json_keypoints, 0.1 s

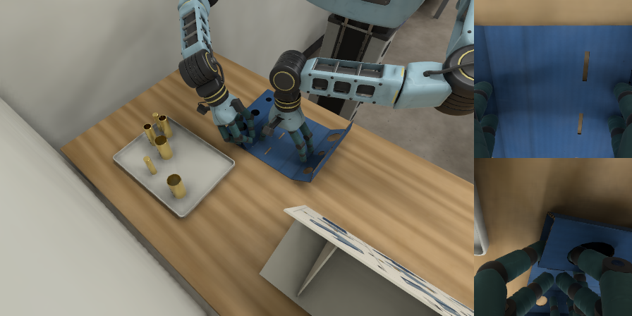R 493 -40 33, -13 48 -87, -97 -26 0, 6, tips 19 -9 131, 19 12 131, -19 10 131, -19 -7 131. L 432 55 22, 1 12 -99, 0 -99 -12, 112, tips 18 66 131, 19 -66 131, -19 -66 131, -19 66 131. Base. Camera 840 243 594, -41 -38 -83, -63 77 -3
{"right": {"points": [508.8, -97.8, 137.5, 505.6, -36.8, 33.4, 480.9, -43.4, 33.4], "thumb": [18.6, -9.4, 130.9], "index": [18.6, 12.4, 131.4], "middle": [-18.6, 10.4, 130.7], "ring": [-18.6, -6.8, 131.1]}, "left": {"points": [430.3, 40.7, 140.7, 431.9, -10.7, 13.8, 432.2, 120.1, 29.2], "thumb": [18.5, 65.9, 131.0], "index": [18.6, -66.2, 130.9], "middle": [-18.6, -66.0, 131.2], "ring": [-18.6, 66.3, 130.7]}, "base": [0.0, 0.0, 0.000]}

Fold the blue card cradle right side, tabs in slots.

{"right": {"points": [511.7, -99.8, 135.9, 507.0, -38.9, 31.9, 484.9, -44.9, 32.0], "thumb": [18.6, -7.9, 130.9], "index": [18.6, 12.7, 131.2], "middle": [-18.6, 6.4, 130.7], "ring": [-18.6, -4.7, 131.1]}, "left": {"points": [431.2, 33.1, 125.6, 431.8, -9.0, -4.6, 431.9, 120.4, 20.1], "thumb": [18.5, 67.6, 131.3], "index": [18.6, -66.9, 130.4], "middle": [-18.6, -66.4, 130.7], "ring": [-18.6, 62.6, 132.1]}, "base": [0.1, 0.0, 0.000]}
